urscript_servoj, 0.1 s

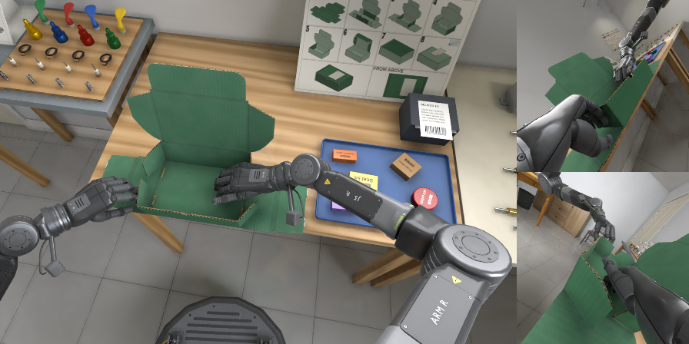R joints 66 47 -88 94 -53 36 109, 435 -74 802, 0 35 -94, 10 93 35, 0, tips 56 104 74, 21 89 126, 4 90 125, -13 91 122, -32 97 106. L joints -7 38 -3 120 81 -43 -45, 397 171 835, 35 -42 -84, -53 64 -55, 19, tips 15 -29 124, 21 -62 124, 4 -64 125, -13 -65 121, -28 -67 110. Torso joints 271. Base. Camera 134 -151 1528, 46 3 -89, 4 -100 -1
servoj([1.1548, 0.8211, -1.5416, 1.6403, -0.9236, 0.6337, 1.9097]) # right
rq_move(255) # right
set_thumb([0.056, 0.104, 0.074]) # right
set_index([0.021, 0.089, 0.126]) # right
set_middle([0.004, 0.090, 0.125]) # right
set_ring([-0.013, 0.091, 0.122]) # right
set_little([-0.032, 0.097, 0.106]) # right
servoj([-0.1148, 0.6699, -0.0549, 2.1001, 1.4057, -0.7544, -0.7777]) # left
rq_move(205) # left
set_thumb([0.015, -0.029, 0.124]) # left
set_index([0.021, -0.062, 0.124]) # left
set_middle([0.004, -0.064, 0.125]) # left
set_ring([-0.013, -0.065, 0.121]) # left
set_little([-0.028, -0.067, 0.110]) # left
set_torso([0.271])
set_base([0.000, 0.000, 0.0000])

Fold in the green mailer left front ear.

servoj([1.1499, 0.8148, -1.5402, 1.6280, -0.9156, 0.6433, 1.9051]) # right
set_middle([0.001, 0.089, 0.124]) # right
set_little([-0.033, 0.099, 0.105]) # right
servoj([0.0012, 0.6409, -0.1511, 2.0605, 1.3793, -0.7943, -0.7642]) # left
rq_move(202) # left
set_index([0.021, -0.065, 0.126]) # left
set_ring([-0.013, -0.065, 0.122]) # left
set_little([-0.028, -0.068, 0.110]) # left
set_base([0.000, 0.000, -0.0003])
